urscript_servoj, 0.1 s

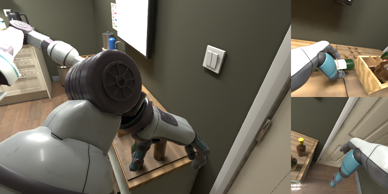R joints 112 55 -45 114 -115 100 -134, 734 -278 1068, 1 0 -100, 100 0 1, 119, tips 21 -14 152, 30 130 154, 6 130 155. L joints 81 104 -71 122 97 -6 46, 605 462 825, 28 -66 -69, -93 -36 -3, 44, tips 21 -25 153, 29 -90 155, 6 -89 154. Torso joints 283. Base. Camera 636 -504 1397, 16 83 -54, 99 -17 4
servoj([1.9488, 0.9628, -0.7851, 1.9940, -2.0115, 1.7376, -2.3448]) # right
rq_move(0) # right
set_thumb([0.021, -0.014, 0.152]) # right
set_index([0.030, 0.130, 0.154]) # right
set_middle([0.006, 0.130, 0.155]) # right
servoj([1.4111, 1.8203, -1.2312, 2.1225, 1.7011, -0.1060, 0.8014]) # left
rq_move(160) # left
set_thumb([0.021, -0.025, 0.153]) # left
set_index([0.029, -0.090, 0.155]) # left
set_middle([0.006, -0.089, 0.154]) # left
set_torso([0.283])
set_base([0.000, 0.000, 0.0000])

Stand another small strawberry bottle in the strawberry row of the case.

servoj([1.9507, 0.9627, -0.7839, 1.9949, -2.0097, 1.7393, -2.3441]) # right
set_thumb([0.021, -0.013, 0.152]) # right
servoj([1.3560, 1.8369, -1.1285, 2.1449, 1.4430, -0.1899, 0.9798]) # left
rq_move(192) # left
set_thumb([0.024, -0.055, 0.146]) # left
set_index([0.029, -0.069, 0.150]) # left
set_middle([0.006, -0.079, 0.151]) # left
set_torso([0.282])
